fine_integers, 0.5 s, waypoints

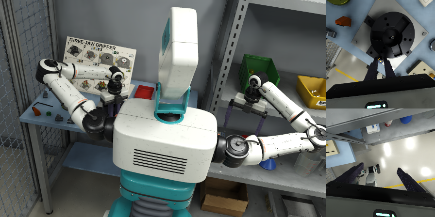R 349 -320 182, 0 0 -100, -34 -94 0, 128. L 420 286 47, 0 0 -100, 72 -69 0, 22. Base. Camera -704 -27 969, 81 5 -58, 15 -98 12
34901,-31991,18211,30933,-5364,-53,12800,42005,28599,4704,-28874,-12353,-24,2158,0,0,0

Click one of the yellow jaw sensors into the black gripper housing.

34919,-31992,18192,30934,-5365,-57,12800,41984,28625,6753,-28870,-12349,-21,2455,-3,-1,-2
